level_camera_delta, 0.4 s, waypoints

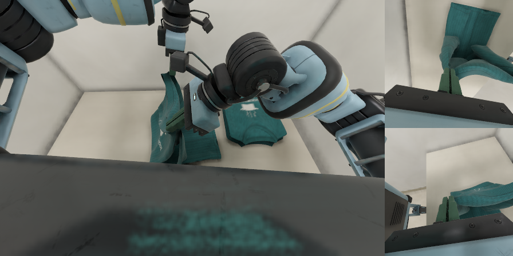R -51 267 175, -69 72 -5, -7 0 100, 2. L -65 257 387, -20 98 -1, 7 0 -100, 2. Base. Camera 1375, 0 85 53, 100 0 0

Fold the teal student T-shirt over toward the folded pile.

R536528504501500493498 L534528503500500496498 B500500500
